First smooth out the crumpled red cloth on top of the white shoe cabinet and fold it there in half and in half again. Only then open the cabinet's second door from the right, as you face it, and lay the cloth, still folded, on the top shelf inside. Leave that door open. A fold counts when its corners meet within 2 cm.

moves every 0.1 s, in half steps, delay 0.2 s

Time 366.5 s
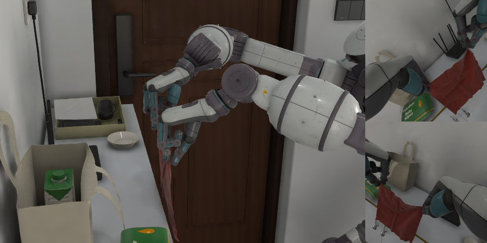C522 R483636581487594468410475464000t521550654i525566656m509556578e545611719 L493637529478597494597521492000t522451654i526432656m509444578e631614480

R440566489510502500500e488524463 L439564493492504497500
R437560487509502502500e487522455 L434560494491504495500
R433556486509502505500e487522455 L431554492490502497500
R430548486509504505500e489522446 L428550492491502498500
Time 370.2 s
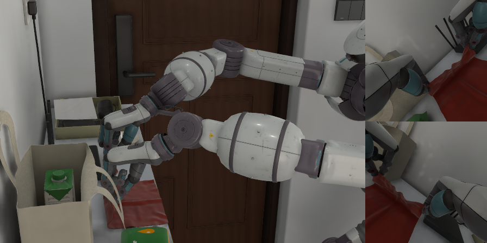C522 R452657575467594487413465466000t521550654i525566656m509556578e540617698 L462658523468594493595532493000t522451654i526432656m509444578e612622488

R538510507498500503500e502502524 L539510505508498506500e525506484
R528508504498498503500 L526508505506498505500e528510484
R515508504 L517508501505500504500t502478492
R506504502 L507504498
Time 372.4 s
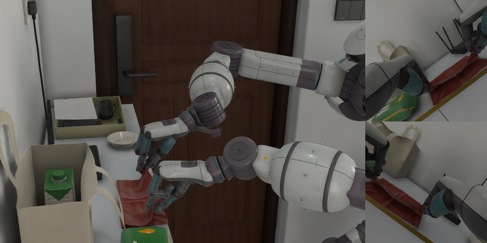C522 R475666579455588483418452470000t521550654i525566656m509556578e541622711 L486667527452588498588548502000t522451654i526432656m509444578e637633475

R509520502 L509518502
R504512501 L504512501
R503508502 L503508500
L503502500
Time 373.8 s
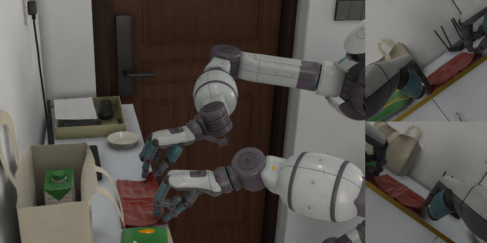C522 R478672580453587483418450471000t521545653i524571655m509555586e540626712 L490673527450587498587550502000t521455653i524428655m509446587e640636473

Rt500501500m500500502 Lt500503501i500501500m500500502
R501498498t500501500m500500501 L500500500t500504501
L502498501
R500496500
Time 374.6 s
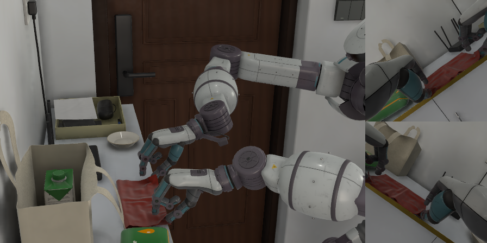C522 R479671580453587483418450471007t521539653i524578655m509554593e540626712 L490672527450587498587550502008t521463653i523423655m509445593e641636473

R510490503 L510490503t500498500
R518486503t500495500i499504500e502486504 L516486502t500502500i500497500
R523482503t500494500i499506500e504484505 L522482504t500505500i499494500e518496493
R526480505500500500500i499505500e504482511 L525480507500504497500
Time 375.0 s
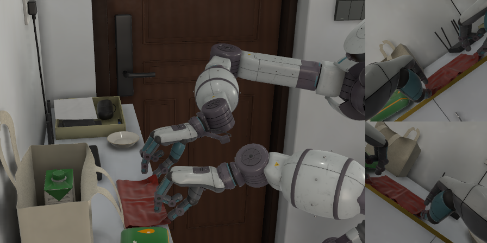C522 R480669580453587483418450471007t521539653i524578655m509554593e541625713 L492670528450586498586550502008t521462653i523423655m509445593e642636473

R528472509497500500500 L519468508499510494500
R529476515496498499500t500498500i500502500 L517474513499516489500t500501500i500499500
R527470518494498501500t500495500i499505500 L511464516498522486500t500503500i500497500
R522472520493498499500t500495500 L508464516498526483500t500507500i499493500
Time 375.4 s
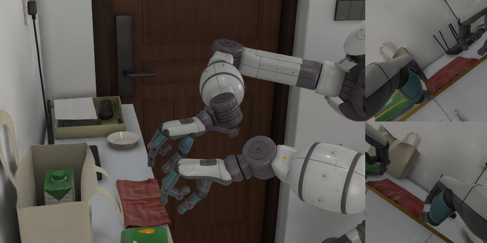C522 R486664582453586482419449472015t521533653i523583655m509554593e542622715 L497665529452588500588548498015t521467653i523417655m509445593e645634472

R522474517493496499500 L506466515498524483500t500510500i499490500
R517478513494498501500e506492525 L503474512500520487500t500511500i499489499
R511486509e506490515 L503482510500514490500t500511500i499489499e493490502
R505494504497500500500e503496510 L502490504499508494500t500511500i499489500e495486504
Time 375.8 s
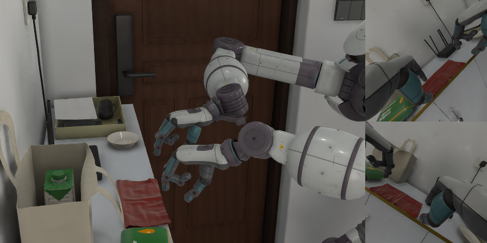C522 R491658586453585476419448472022t521528653i522588655m509554593e543621722 L499658533463593506591537481027t521475653i522409655m509445593e644628473

R502500501 L500498500500504497500t501511500i500489500
Lt500511500i500489500
L500500500t500512500i500489500
Lt500512500i500489500
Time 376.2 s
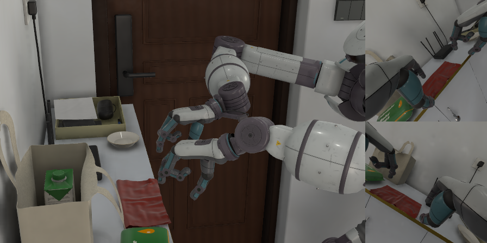C522 R492657586452584475420447474022t521528653i522588655m509554593e544620724 L499656534467594508591534476047t521488654i521395655m509445593e643625473

Lt500509500i500492500
hold
L496502502500502500500t500502500i500498500
R502500501 L492502504500506497500t500504500i500496500
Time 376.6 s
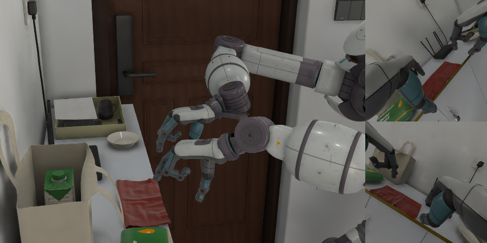C522 R492657586452584475420447473022t521528653i522588655m509554593e544620724 L499656534467594508591534476067t521502654i521382655m509445593e643625473

R504500505499498502500 L488502506498512496500t500505500i500495500
R505500509496498502500 L480504510496518495500i500497500
R507500511495500504500 L471504515495524491500
R510502510495500504500 L464504517493530489500
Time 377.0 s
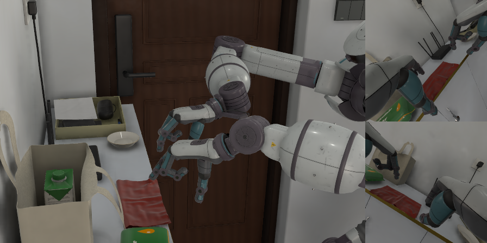C522 R493656587452584474420446473022t521528653i522588655m509554593e544620725 L498657535469595509590532470075t521507653i521377655m509445593e640625474

R509502512493498502500 L462506519493532489500
R509502512493498502500 L462508519493532489500
R510500513495498504500 L462506519493532489500e429500536
R510500513494498505500 L462506519493534489500e428496540
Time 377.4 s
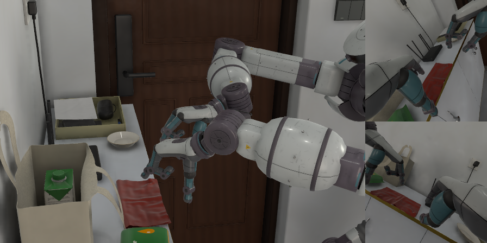C522 R495657589450581470421443475022t521528653i522588655m509554593e545623728 L490658539479597510583523449076t521508653i521377655m509445593e628625479

R510500513492500504500 L462506519495534491500
R510502513492500504500 L463510522493532489500
R511502511494498505500 L467514523492532491500
R510502513492498507500 L472518524491532493500
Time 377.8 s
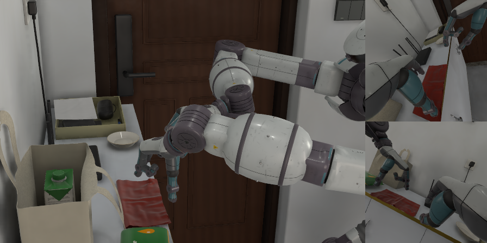C522 R497656592448578465423440478023t521528653i522588655m509554593e546626733 L483660543490599510569514429076t521508653i521377655m509445593e613625487

R510502513489498507500e507518521 L476522524489532494500
R513502513489498507500 L480524525489534494500e440502555
R511500511491498508500 L483528522491532495500e451500550
R509500507492498507500 L487528517492530497500e453502547
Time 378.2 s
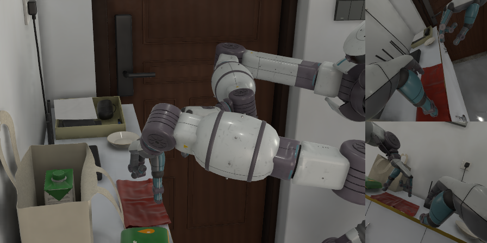C522 R499657594445573460427435481023t521528653i522588655m509554593e547630737 L477664548497600505549506413076t521508653i521377655m509445593e597627499

R506502505495500504500 L491532511495526496500
R503502502 L495528506497522498500
L497520500498516499500
L500514500500510500500
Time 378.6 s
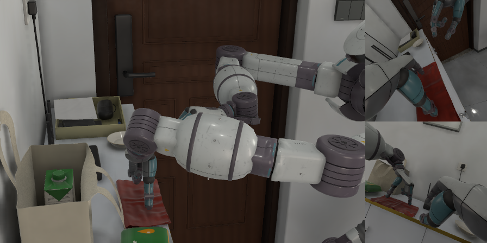C522 R501657596443569456429431484023t521528653i522588655m509554593e548633740 L475671551500600501529501404076t521508654i521377655m509445593e587629509

L500508500500506500500
R500500500
hold
hold
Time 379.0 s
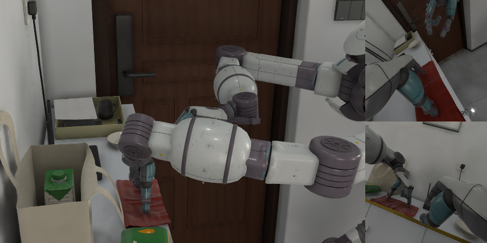C522 R501656596443569456429431484023t521528653i522588655m509554593e548633740 L474673551500600501522501402076t521508653i521377655m509445593e585631512

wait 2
L500502500
L500506500
L500506500
L500504500
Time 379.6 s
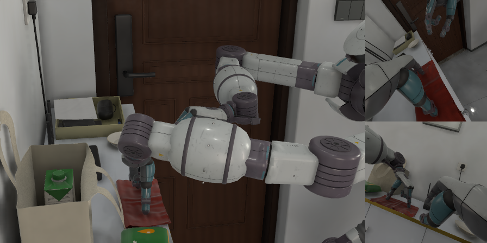C522 R501657596443569456429431484023t521528653i522588655m509554593e548633740 L474674551500600501522500403076t521508653i521377655m509445593e584631512

L500504500
L500506500
L500506500
L500504500
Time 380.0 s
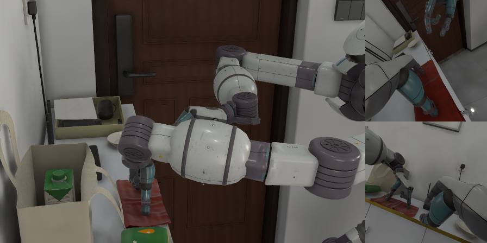C522 R501657596443569456429431484023t521528653i522588655m509554593e548633740 L474675551500600501522500403076t521508653i521377655m509445593e585631512

L500506500
L497506500500496500500
L494504501500490500500
L490506500500480500500t501499500
L486506499500472500500
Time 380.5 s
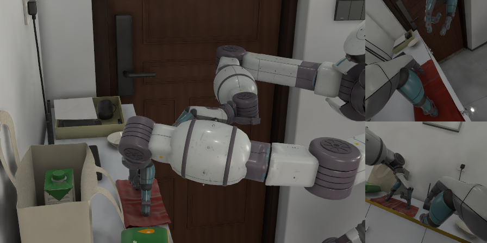C522 R501656596443569456429431484023t521528653i522588655m509554593e548633740 L474675551500600500524500403077t521508653i521377655m509445593e585632512

L483506499499466502500t501498500
L482506501499464502500
L482506501500464500500
L481506498500466500500i500501500
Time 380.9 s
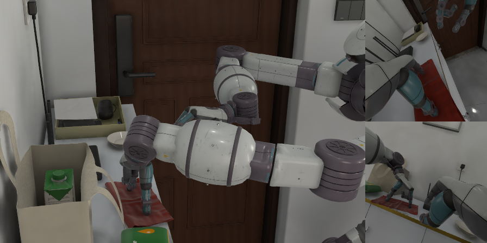C522 R501656596443569456429431484023t521528653i522588655m509554593e549633740 L471675551500600500544500410076t521507653i521376655m509445593e587631509

L483506499499470502500
L487506500499476502500
L492506501499484502500
hold
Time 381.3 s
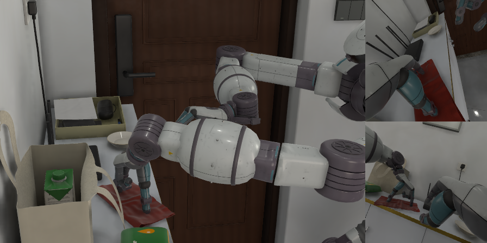C522 R501656596443569456429431484023t521528653i522588655m509554593e548633740 L468675551500600500562500422076t521507653i521377654m509445593e589630506

hold
L498506499500498500500
L498506499500492500500
L496506499500484500500
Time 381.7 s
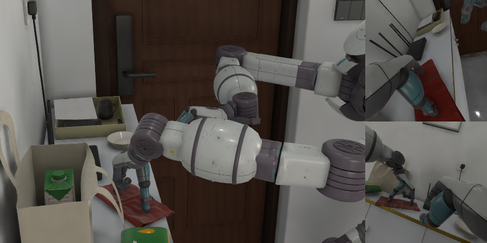C522 R501656596443569456429431484023t521528653i522588655m509554593e548633740 L467675551499600500567500426076t521508653i521377654m509445593e590629505

L492506501500476500500
L490506503501468498500t501498501
L490506503500466500500
L490508503500466500500
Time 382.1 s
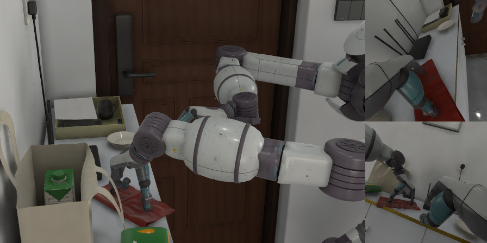C522 R501656596443569456429431484023t521528653i522588655m509554593e549633740 L466675551500600500575500434076t521508653i521377654m509445593e591628504

L492508504500466500500
L494506505500466500500
L492508507500464500500
L494506511500464500500
